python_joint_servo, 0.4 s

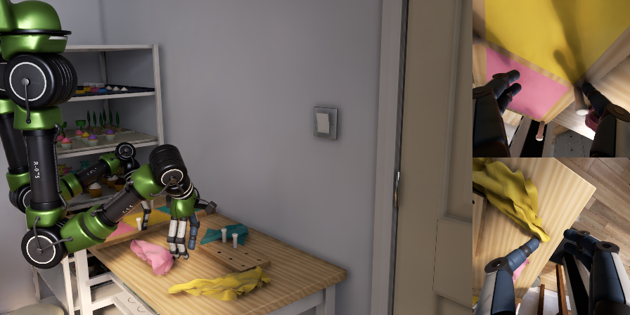R joints 43 -9 137 41 -110 126, 339 -365 924, 0 0 -100, -84 -54 0, 38, tips 0 -28 145, 12 27 146, -12 27 147. L joints 3 0 110 -145 101 -52, 438 185 821, -22 2 -97, 45 -88 -12, 96, tips 0 57 146, 12 -56 146, -12 -56 147. Torso joints 599. Base. Camera -204 -1303 1383, 59 78 -21, 80 -60 -3
right.servo_j([0.742, -0.159, 2.399, 0.721, -1.927, 2.201])
right.gripper.move(0.038)
right.move_thumb(0.000, -0.028, 0.145)
right.move_index(0.012, 0.027, 0.146)
right.move_middle(-0.012, 0.027, 0.147)
left.servo_j([0.059, 0.008, 1.912, -2.536, 1.771, -0.911])
left.gripper.move(0.096)
left.move_thumb(0.000, 0.057, 0.146)
left.move_index(0.012, -0.056, 0.146)
left.move_middle(-0.012, -0.056, 0.147)
torso.move(0.599)
base.move(0.000, 0.000, 0.000)

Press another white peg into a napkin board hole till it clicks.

right.move_middle(-0.012, 0.026, 0.147)
left.servo_j([0.050, 0.042, 1.875, -2.546, 1.813, -0.877])
left.gripper.move(0.095)
left.move_index(0.012, -0.056, 0.147)
